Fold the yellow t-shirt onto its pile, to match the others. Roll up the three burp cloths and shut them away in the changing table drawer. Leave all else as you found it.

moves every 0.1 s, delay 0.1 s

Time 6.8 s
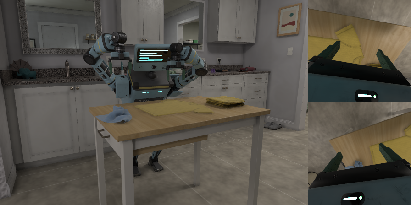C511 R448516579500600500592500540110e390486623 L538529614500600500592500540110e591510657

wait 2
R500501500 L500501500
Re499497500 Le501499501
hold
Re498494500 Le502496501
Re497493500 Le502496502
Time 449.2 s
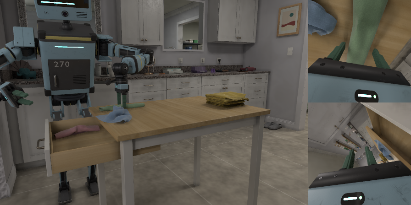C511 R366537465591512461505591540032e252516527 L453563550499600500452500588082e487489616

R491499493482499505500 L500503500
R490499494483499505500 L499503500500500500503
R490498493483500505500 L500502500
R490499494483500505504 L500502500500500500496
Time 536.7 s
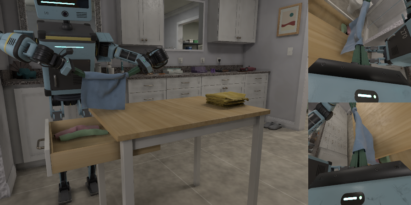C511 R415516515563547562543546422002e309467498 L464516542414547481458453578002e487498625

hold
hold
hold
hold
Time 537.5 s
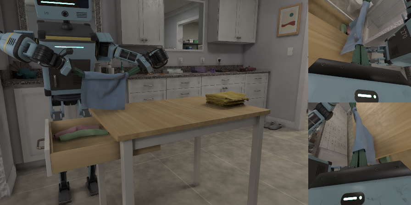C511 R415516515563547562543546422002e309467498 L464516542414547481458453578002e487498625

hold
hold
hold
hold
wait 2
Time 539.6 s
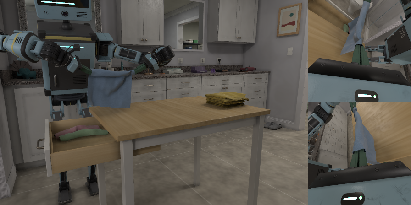C511 R425512514563547562543546422002e317473500 L474512541414547481458454578002e487494620

R512498498e511505503 L512499498
R512497498e511505504 L512498498
R511501498e511507503 L511501498500500499500
R511503498e511507503 L511502497
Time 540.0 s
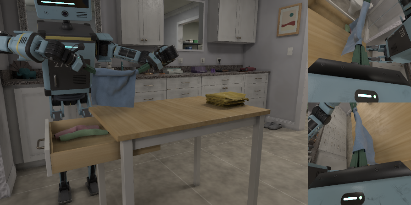C511 R430512514563547562543545422002e322476501 L479512540414547481458455578002e486493616

R511502497499501500500e511507504 L512503497
R511503497e512507505 L511503497499500500500
R510506497499500499500e512508505 L510506497499500499500
R509508498e511510505 L509508498
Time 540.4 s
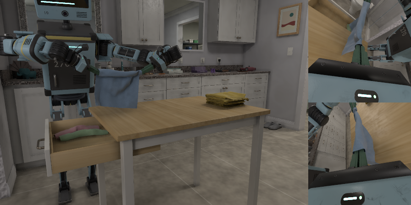C511 R435514513563548561543544421002e327479503 L484514539414548480457456579002e485491611

R508507498e509509504 L507506498
R505508499e507509503 L505507500
R502510502e502510502 L502510502
R500510504e499510501 L500510504
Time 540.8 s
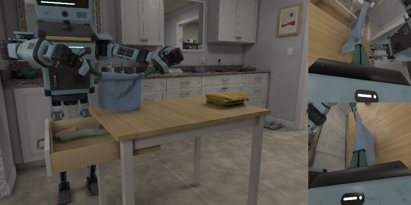C511 R437517512564548561543544421002e330483505 L487517539414548480457456579002e484491609

R498513508e496514501 L497514508
R496516510e493517501 L496516510
R495517511e492515500 L496517511
R495517511 L495516511
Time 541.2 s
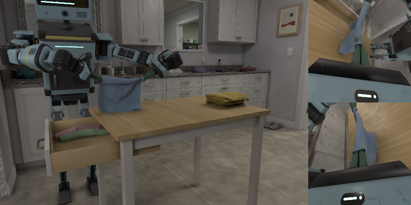C511 R436524516564547561543544421002e327489505 L485524543415548480457456579002e485495615

R494516511 L494515512
R493515512 L494515512
R493515512 L494515512
R493514512 L494515512
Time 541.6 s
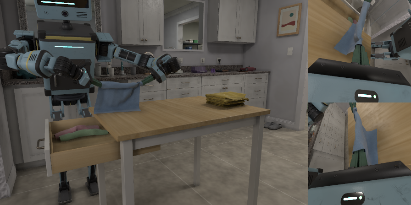C511 R433530521564548561543543421002e323493505 L482530548415548480457456579002e486499622

R493514513 L494514513
R493514513 L493514514
R493514514 L493514514
R493514513 L494514513
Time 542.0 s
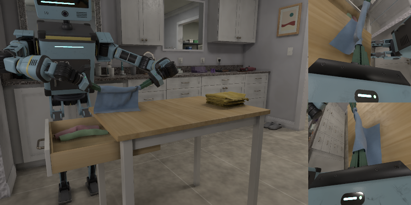C511 R430537527564547561543543421002e320497505 L479537554415548480457456579002e486502630

R493514512 L494513512
R494515512 L494514512
R494514513 L493514513
R494513512e495503500 L493514512
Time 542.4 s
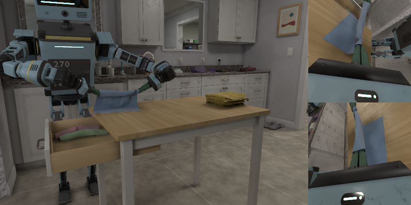C511 R427543533564547561543544421002e317501505 L476543559415548480457456579002e486504636

R493513512 L494513512
R493513511 L494513512
R493513512 L494513512
R494513512 L494513512
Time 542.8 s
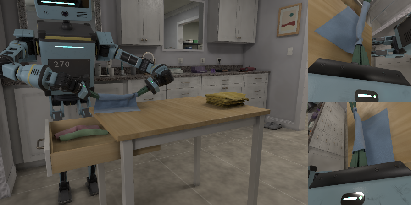C511 R424549538564547561543544421002e314503505 L474549564415548480457456579002e485505642

R494512512 L494512511
R494512511 L494512511
R494511510 L494512511
R494512511 L494512511
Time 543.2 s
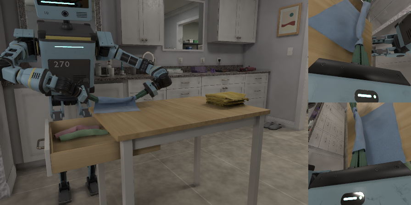C511 R421554543564547561543544421002e312506506 L471554569414548480457456579002e485506647

R494511510 L495511510
R495511510 L495511511e500498508
R495511510 L495511511e501498508
R495511510 L495510509e500500507
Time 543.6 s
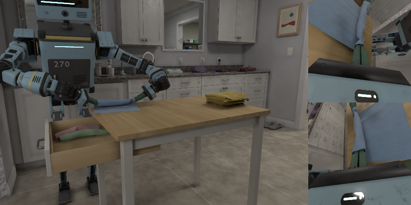C511 R419559547564547561543544421002e311508507 L468559574415548480457456579002e484506650

R496507506 L497506505
hold
R500500500
hold
L500500501
